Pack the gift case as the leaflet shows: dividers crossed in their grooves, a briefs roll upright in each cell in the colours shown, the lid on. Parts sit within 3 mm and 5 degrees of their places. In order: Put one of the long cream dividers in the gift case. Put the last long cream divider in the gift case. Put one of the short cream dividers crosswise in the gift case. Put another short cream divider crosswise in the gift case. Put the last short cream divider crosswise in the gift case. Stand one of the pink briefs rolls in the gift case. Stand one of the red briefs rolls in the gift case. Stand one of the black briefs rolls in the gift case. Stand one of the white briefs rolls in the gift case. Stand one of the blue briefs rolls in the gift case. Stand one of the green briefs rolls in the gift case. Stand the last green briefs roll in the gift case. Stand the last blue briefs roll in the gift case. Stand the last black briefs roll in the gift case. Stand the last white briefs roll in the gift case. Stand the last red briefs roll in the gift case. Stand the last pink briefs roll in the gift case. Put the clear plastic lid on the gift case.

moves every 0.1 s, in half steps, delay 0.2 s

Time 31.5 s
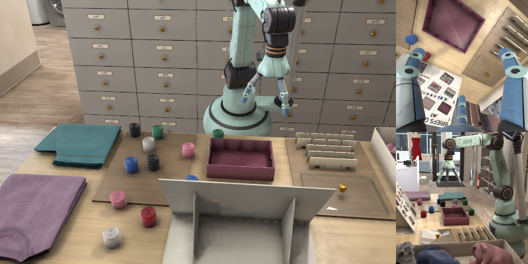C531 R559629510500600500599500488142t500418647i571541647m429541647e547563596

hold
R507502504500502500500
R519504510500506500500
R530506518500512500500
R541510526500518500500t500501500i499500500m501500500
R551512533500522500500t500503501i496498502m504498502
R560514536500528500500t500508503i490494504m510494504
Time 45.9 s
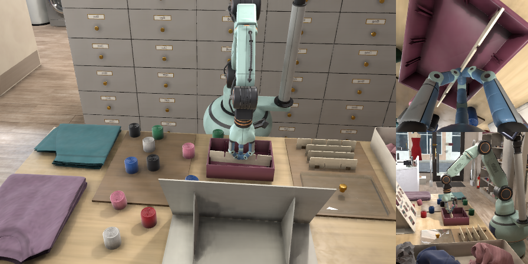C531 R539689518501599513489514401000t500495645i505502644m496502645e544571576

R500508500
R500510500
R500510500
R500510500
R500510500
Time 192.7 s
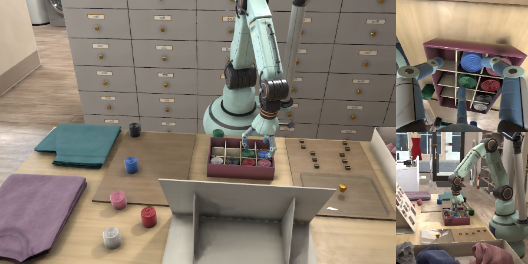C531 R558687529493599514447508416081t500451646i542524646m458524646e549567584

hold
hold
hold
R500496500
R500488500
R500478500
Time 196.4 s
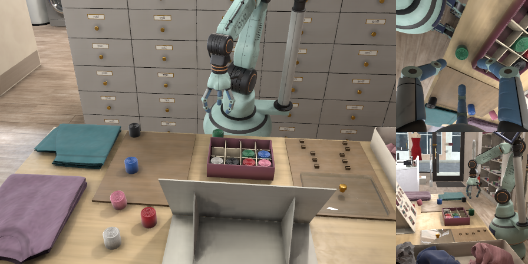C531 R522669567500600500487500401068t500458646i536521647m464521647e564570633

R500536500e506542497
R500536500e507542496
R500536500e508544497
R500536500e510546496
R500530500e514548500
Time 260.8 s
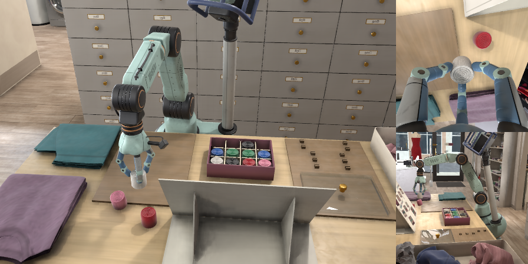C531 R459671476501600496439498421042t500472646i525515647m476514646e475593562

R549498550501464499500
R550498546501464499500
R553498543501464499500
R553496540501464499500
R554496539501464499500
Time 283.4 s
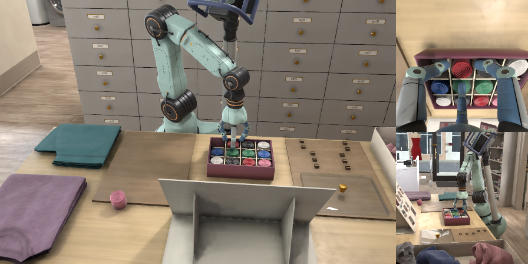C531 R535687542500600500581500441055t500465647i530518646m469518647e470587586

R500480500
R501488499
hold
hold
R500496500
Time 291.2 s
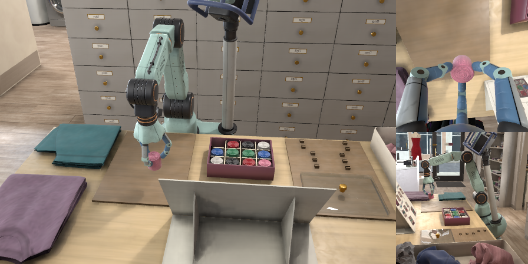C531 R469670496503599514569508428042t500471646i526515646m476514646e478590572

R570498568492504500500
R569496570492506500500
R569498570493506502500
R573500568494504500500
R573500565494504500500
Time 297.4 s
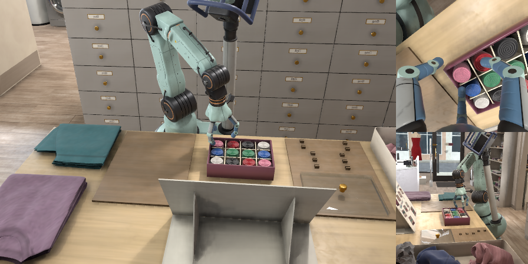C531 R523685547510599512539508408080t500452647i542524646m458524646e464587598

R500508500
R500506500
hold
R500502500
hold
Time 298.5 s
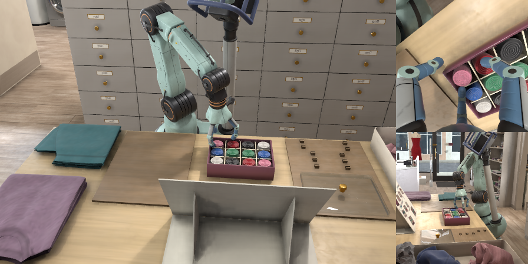C531 R523687548509599512539508408080t500452647i542524646m458524646e464587597

hold
R501500501
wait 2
Rm501500501
R501500501
hold
R503502500
R504502501m502500500
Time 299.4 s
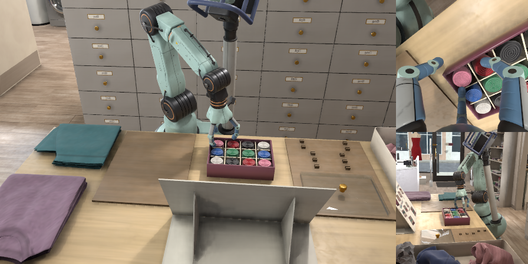C531 R524687548509599512539508408081t500452647i542524646m457524647e464587597

hold
hold
hold
R500492500
R503482500m502500499
R517482497500502500500
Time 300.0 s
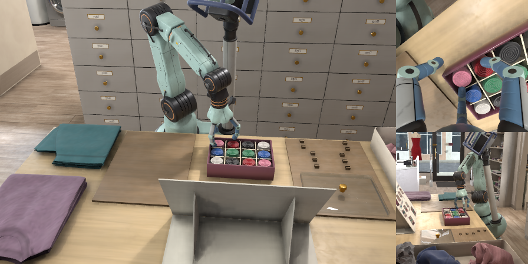C531 R524686548509599512539508408080t500452647i542524646m458525647e464587597

R531488494500508503500m499500500
R540494494499518504500
R541496495496524507500
R540498497497528509500
R537500497499530510500
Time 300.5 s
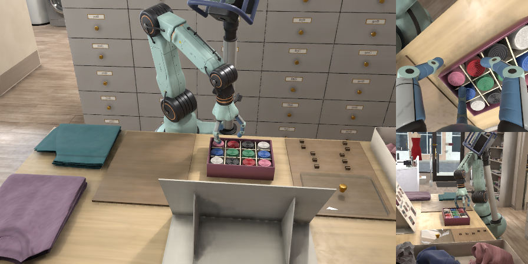C531 R532683547507599510528507404080t500452647i542524646m458524647e466587591

R535502495499530510500
R532502495499530507500
R532500495500530508500
R530498495500530508500
R532500495500530508500
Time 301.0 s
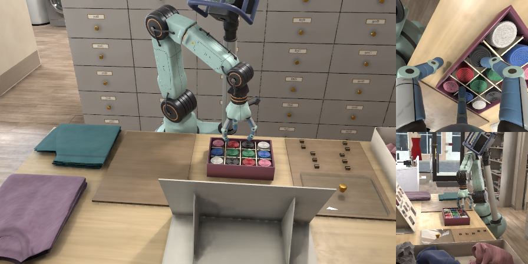C531 R541683546500600508499508400081t500452647i542524646m458524647e473587583

R531500497502528510500
R534500497502528510500
R535500495503528508500
R534502494502526507500
R531502494502522507500
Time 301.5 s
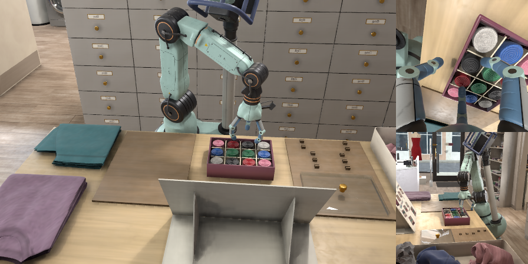C531 R549683545494599510473508404081t500452647i542524646m458524647e483588576

R531502497501516504500
R531502497501510501500
R527504498501506501500
R521506498
R510508498
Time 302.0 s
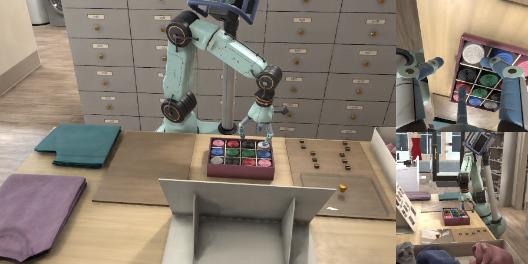C531 R559684544490599513457507410081t500452647i542524646m458524647e492590572

R503512500
R500510500
R499508499
R499506499
R500504500
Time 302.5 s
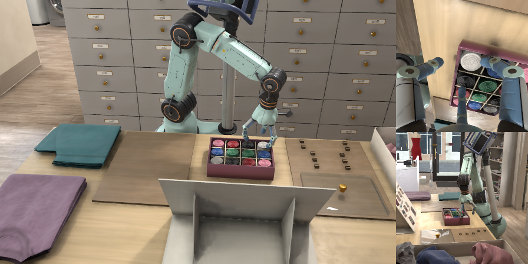C531 R560686543491599513457508410081t500452647i542524646m458524647e494591571

hold
hold
R497498500
hold
R497500500
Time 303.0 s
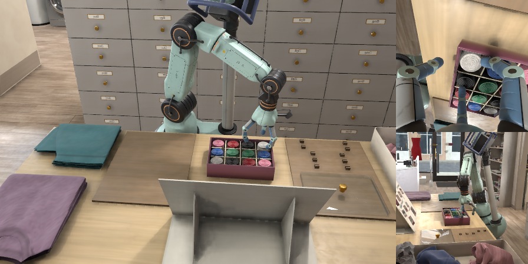C531 R560686543491599513457508410081t500452647i542524646m458524647e494591571

R497502500
R497502500
R497500500
hold
hold
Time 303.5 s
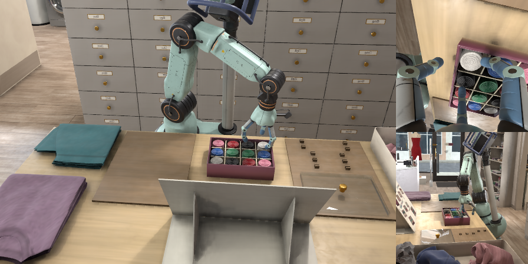C531 R559687543491599513457508410081t500452647i542524646m458524647e493591571

hold
R499500501
hold
R497502500
R497502500
R497500500
R497500500
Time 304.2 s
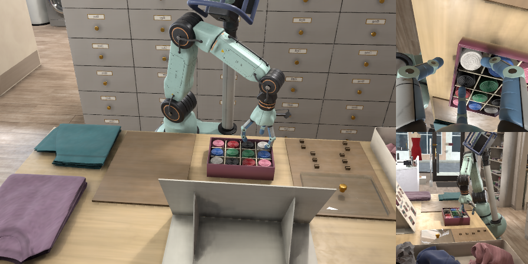C531 R558687543491599513457508410081t500452647i542524646m458524647e493591571

hold
R497502500i499501501
hold
hold
hold
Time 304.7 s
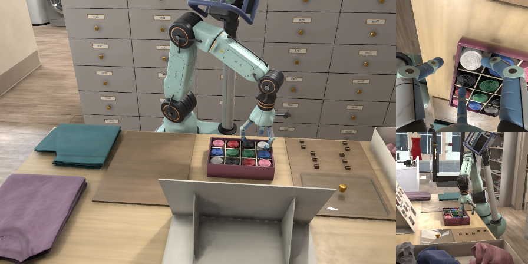C531 R558687543491599513457508410081t500452647i543524647m458524647e492590571

R500496500
R500490500
R500480500
R500472500
R499470499499502499500i500500499
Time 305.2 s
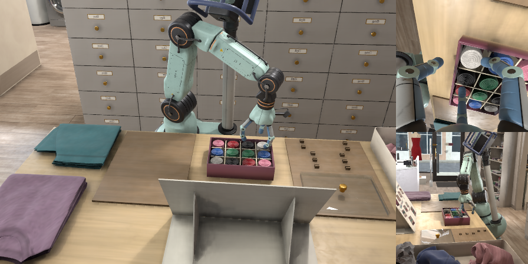C531 R558684543491599513457508410081t500452647i542525647m458524647e491590572

R496470493497504497500t500505500i496497499m504497500
R488466480493506496500
R481460468491508494500t500510500i491494500m509495500
R473466459490512493500t500511500i490494500m510494500
R470474454489512495500t500504499i496497499m505497499
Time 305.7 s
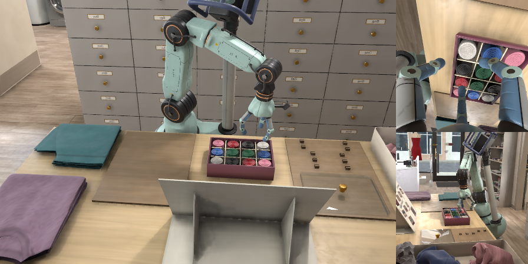C531 R555675539495599509453505412070t500457647i537522646m462522647e486589575

R473482457490510496500t500504500i497498500m504498500
R478488465493508496500t500502500i498499500m503499500
R483492472494504497500t500506499i493496499m507496498
R488496480496502499500t500501500i499499500m502499500
R494498489497502500500t500504499i495497499m506497499
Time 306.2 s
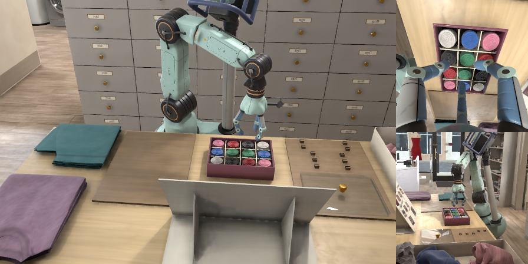C531 R548670528500600501446501416049t500467646i528516646m472516646e481588578

Rt500501500i499500500m501499500
Rt500500501i501501501m499501501
hold
hold
Rm499500500 B499503500
B497507500
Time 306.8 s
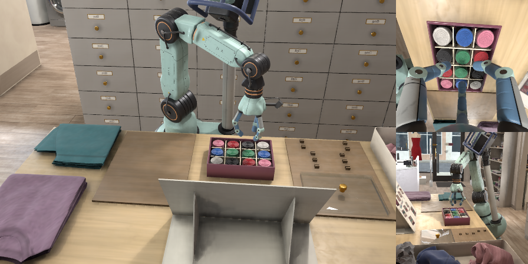C531 R548670527500600500446500416050t500467647i529517647m472517647e480588578

B495512500
R501500501 B494516500
B492520500
B490524500
B488528500
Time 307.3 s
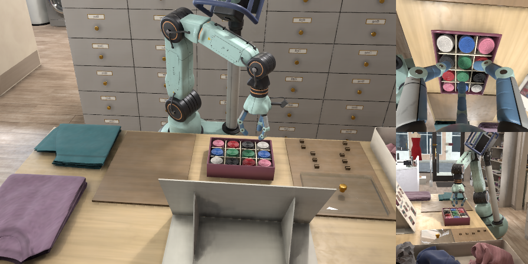C531 R556670529500600500446500416050t500467647i529517647m472516647e487588580

B488531500
B487533500
B486535500
B485536500
B485536500
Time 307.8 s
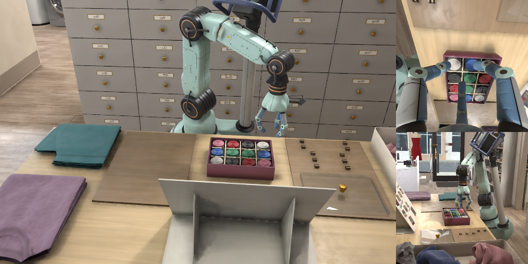C531 R573670534500600500446500416050t500467647i529517647m472516647e506588585

B485537500
B486536500
B486535500
B487533500
B488531500
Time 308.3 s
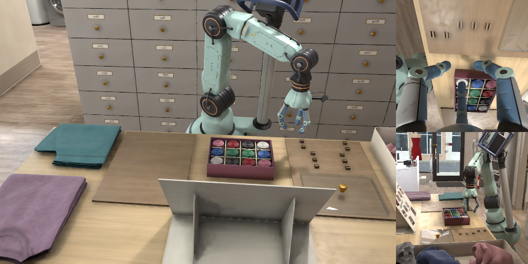C531 R594670539500600500446500416050t500467647i529517647m472516647e526588590

B489528500
B490524500
B491520500
B493516499
B495512499
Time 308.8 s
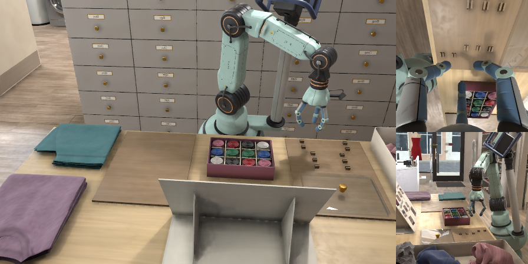C531 R609670544500600500446500416050t500467647i529517647m472516647e541588594

B497507500
hold
hold
hold
hold
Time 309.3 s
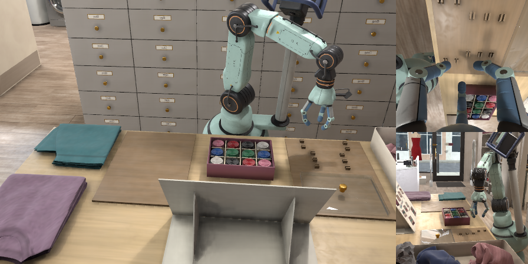C531 R613670545500600500445500416050t500467647i529517647m472516647e545588595

R501500499
R501502487500502500500
R502502472500506500500
R505504452500510500500
R509504436500516500500
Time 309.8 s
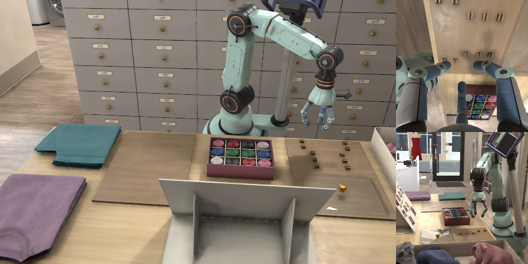C531 R613670540500600500443500418050t500467647i529517647m472516647e547588594

R510508421500522500500
R510510409500528500500
R510510404497532500500
R510512401497534500500
R511516399497534500500
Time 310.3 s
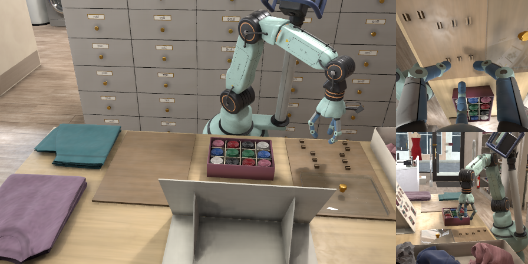C531 R616672519500600501427501432050t500467647i529517647m472516647e558593582

R513520398497532500500
R513520406497528500500
R510522418497524500500
R506526431499518499500
R505528441499510499500
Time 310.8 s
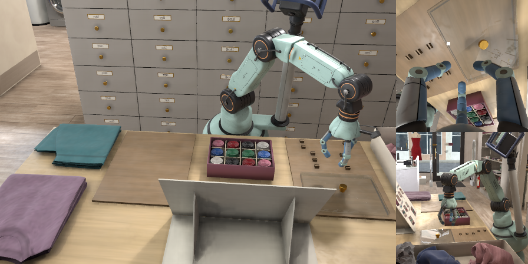C531 R618677494500600501411500455050t500467647i529517647m472516647e569606564

R504530453
R504530465
R503526477
R501520487
R500510494
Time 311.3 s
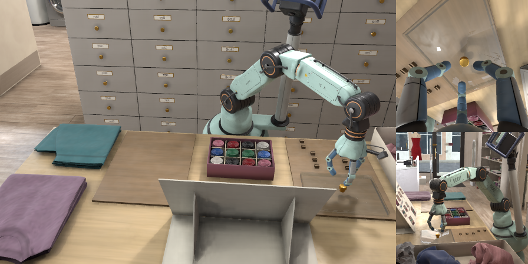C531 R619686481500600500409500459050t500467647i529517647m472516647e573615555

hold
R500500500
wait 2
R500504500
R500512500t500502500i499499500m501500500
R501518501t500501500
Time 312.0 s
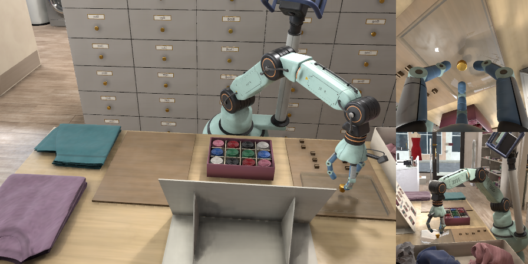C531 R619687481500600500409500459050t500467647i529517647m472516647e573615554

R501522501
R501522501t500504499i495497499m505497499
R500522500t500501500i499500500m500499500
R500518500i499500500m501499500
R500514500
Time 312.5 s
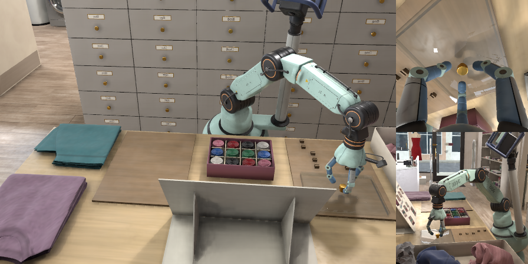C531 R620692481500600500409500459044t500470647i526515646m474515646e574616554

R500508500
hold
hold
Rt500506500i496497500m504498500
hold
Rt500506500m504498500
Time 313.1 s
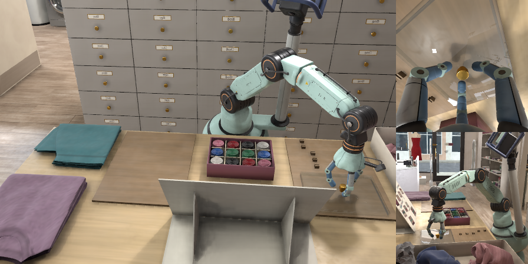C531 R620694481500600500409500459043t500471647i526515647m474515647e574616554

Rt500506500i496498500m504498500
Rt500506500i496498500m504498500
Rt500506500i496498500m504498500
Rt500506500i496498500m504498500
Rt500506500i496498500m504498500
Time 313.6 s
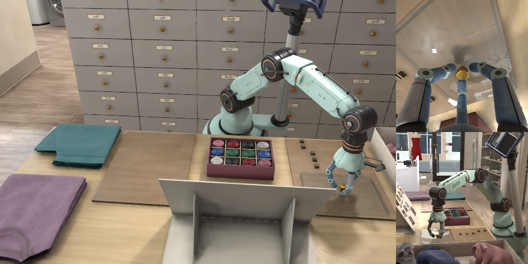C531 R620694481500600500409500459028t500480647i520512647m480512647e574616554

Rt500500499i496498500m504497500
Ri500500499m504497500
Ri500500499m504497500
Rt500502499i498498499m501500499
Rt500509497i490494496m508496496
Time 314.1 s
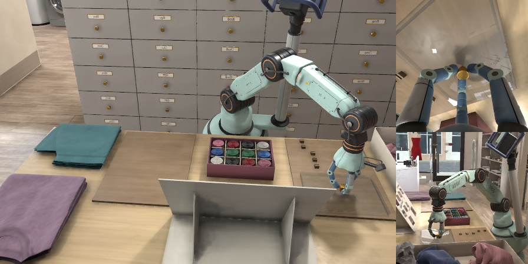C531 R620694481500600500409500459021t500482646i517510646m485508646e574616554

Rt500513494i484491492m513493492
Rt500513494i483490491m515492491
R500498500t500513494
R500490500
R500480500t500513494m515492491
R500470500i483489491m515491491
R499462501t500514494m516491491
R494456503t500515493i481488489m518490490
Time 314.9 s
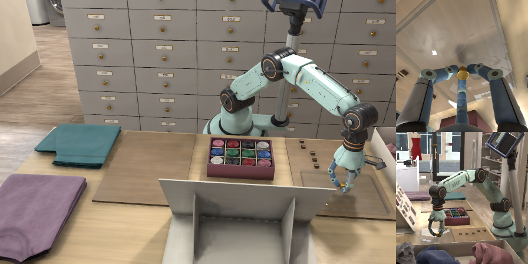C531 R620691481500600500409500459018t500483646i516510646m486508646e574616554

R489450506t500517492i479487487m520489488
R476452516
R462458525
R445468533
R431478539
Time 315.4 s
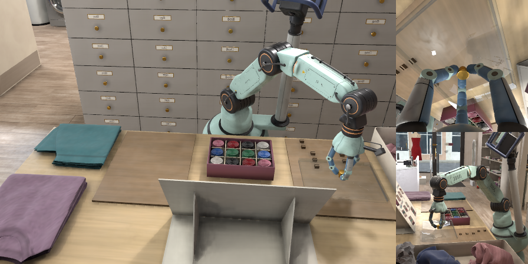C531 R615679485500600500409500459018t500484646i516510646m487508646e569610559

R427484543
R427488543
R427492543
R426494545
R427494546
